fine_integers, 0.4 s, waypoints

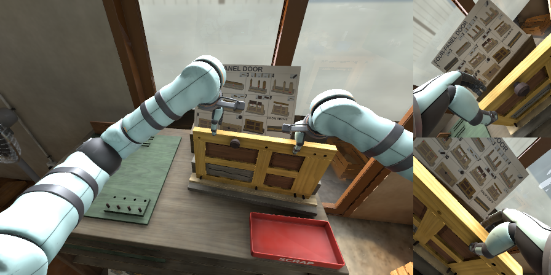R 567 -131 1093, 0 0 -100, 100 0 0, 17, tips 14 22 105, 20 51 105, 5 51 105. L 541 106 1148, -2 0 -100, -100 -3 2, 44, tips 12 -12 104, 20 -68 106, 5 -67 105. Base. Head 14 36. Camera 109 21 1460, 75 20 -63, 25 -97 -1
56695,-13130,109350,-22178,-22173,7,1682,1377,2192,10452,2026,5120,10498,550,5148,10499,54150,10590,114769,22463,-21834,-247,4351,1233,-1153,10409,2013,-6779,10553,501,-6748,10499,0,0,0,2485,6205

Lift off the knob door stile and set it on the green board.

56680,-13123,109386,-22188,-22171,-6,185,1621,3897,9949,1864,4221,10163,510,4400,10159,56676,9356,113776,22291,-22063,-62,4340,1240,-1184,10455,2007,-6708,10524,498,-6750,10503,14,-18,-1,2480,6205
